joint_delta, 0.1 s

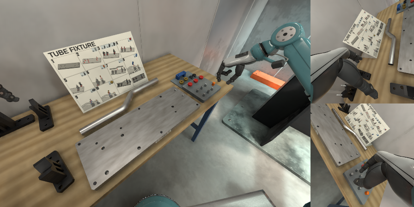R joints 60 58 -26 81 90 -87 -40, 533 -398 1006, 0 0 -100, 63 78 0, 12, tips 15 28 124, 15 65 125, 6 44 74. L joints 80 94 -47 132 89 -75 30, 396 359 1098, 0 0 -100, -99 17 0, 96, tips 15 12 123, 21 -106 124, 4 -106 125. Torso joints 284. Base. Camera 155 -13 1337, 66 -11 -75, -17 -99 0

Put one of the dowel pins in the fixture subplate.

R502459481457483512453502t500498500i500502500m500500500 B500500500
